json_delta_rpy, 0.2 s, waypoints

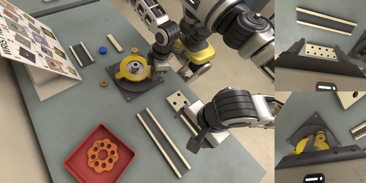R 290 131 82, 0 0 -100, 32 95 0, 40. L 324 400 132, 0 0 -100, 11 -99 0, 99. Base. Camera 547 384 566, -27 -37 -89, -89 45 8

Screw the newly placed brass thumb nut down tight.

{"right": {"position": {"x": 0.4, "y": -0.1, "z": 0.1}, "rotation": {"roll": 0.0, "pitch": 0.0, "yaw": 27.2}}, "left": {"position": {"x": 0.1, "y": 0.0, "z": -0.1}}, "base": {"forward": -0.1, "left": 0.0, "turn_left": 0.0}}
